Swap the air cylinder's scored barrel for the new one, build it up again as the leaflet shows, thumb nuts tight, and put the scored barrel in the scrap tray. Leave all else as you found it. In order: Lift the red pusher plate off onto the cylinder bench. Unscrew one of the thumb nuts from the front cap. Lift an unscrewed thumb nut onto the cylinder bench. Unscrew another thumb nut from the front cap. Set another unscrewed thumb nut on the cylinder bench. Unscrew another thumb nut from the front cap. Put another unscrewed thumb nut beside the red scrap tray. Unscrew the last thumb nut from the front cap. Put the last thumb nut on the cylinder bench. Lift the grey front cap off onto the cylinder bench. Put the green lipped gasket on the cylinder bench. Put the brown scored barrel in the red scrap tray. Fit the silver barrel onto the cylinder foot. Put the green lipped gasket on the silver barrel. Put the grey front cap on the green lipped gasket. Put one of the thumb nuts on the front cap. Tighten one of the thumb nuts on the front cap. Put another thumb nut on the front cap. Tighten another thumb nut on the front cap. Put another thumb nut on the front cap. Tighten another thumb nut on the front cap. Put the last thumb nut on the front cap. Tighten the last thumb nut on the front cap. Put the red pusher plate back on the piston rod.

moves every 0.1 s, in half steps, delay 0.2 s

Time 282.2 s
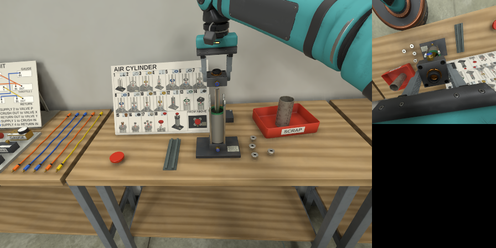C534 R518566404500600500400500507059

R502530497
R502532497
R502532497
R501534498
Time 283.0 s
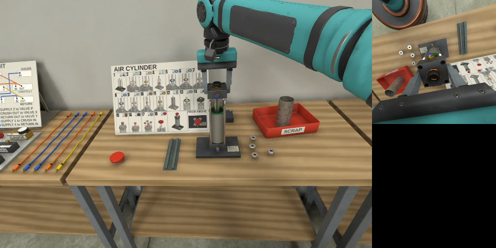C534 R518577403500600500400500507059

R502504497
hold
R501498498
hold
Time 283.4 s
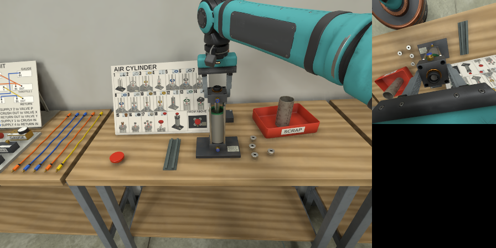C534 R518579403500600500400500508059

hold
R501514498
R501532498
R501542498
R501540498
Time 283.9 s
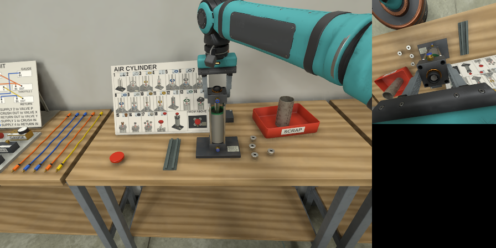C534 R518581403500600500400500507059

R502532497
R502524497
R502520497
R501516498
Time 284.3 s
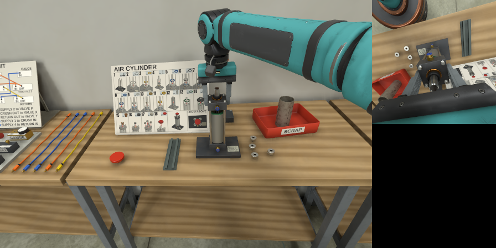C534 R518588403500600500400500507059

R501510498
hold
hold
hold
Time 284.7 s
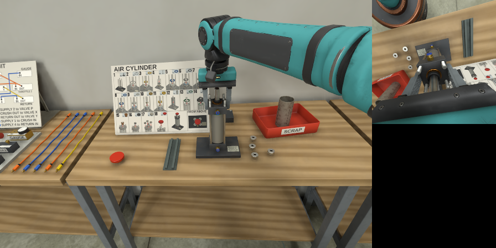C534 R518590403500600500400500507059

hold
R501502498500500500515
hold
hold
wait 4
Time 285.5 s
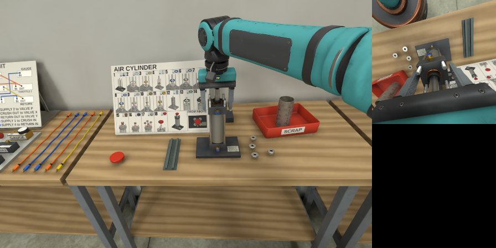C534 R518591403500600500400500507074

hold
R501474498
R501446498
R501416498
R501400498
R504404498
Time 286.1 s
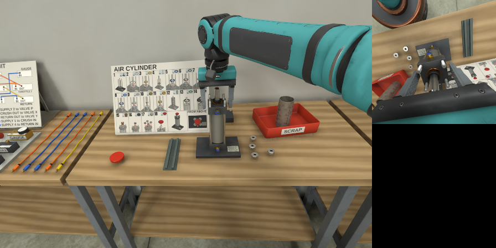C534 R518586404500600500400500507074

R514418497
R538436495
R567452493
R596480492
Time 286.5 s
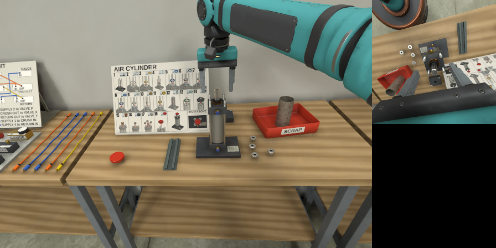C534 R519572403500600500400500507074

R613510490500500500462
R612552492
R600586492
R580616491
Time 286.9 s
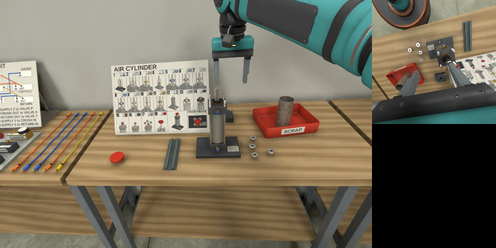C534 R533570402500600500400500507051

R560632494
R544640493
R531642495
R521642496
